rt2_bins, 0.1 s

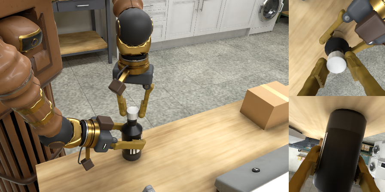R 499 -65 70, 65 63 -42, -70 71 0, 52. L 495 -67 161, 0 0 -100, -98 -21 0, 29. Camera 653 -502 521, -23 79 -57, 95 31 4

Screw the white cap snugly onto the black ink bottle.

0 128 128 128 128 128 128 147 128 128 124 128 128 128 255
